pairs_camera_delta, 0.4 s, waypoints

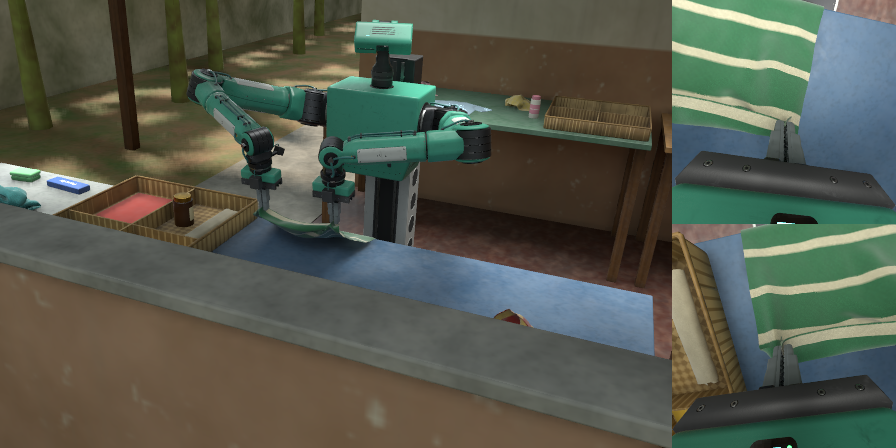R -214 -56 1932, 3 85 53, 92 19 -35, 3. L -4 -15 1852, 3 85 53, 92 19 -36, 3. Base. Camera 903, 2 -91 -41

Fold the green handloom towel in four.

R: position x=-21 y=+20 z=-43 rotation rx=-4.1 ry=-0.7 rz=+1.5 grip=+1 | L: position x=-21 y=+21 z=-42 rotation rx=-3.9 ry=-0.9 rz=+1.4 grip=+1 | base forward=+0 left=+0 turn_left=+0.0
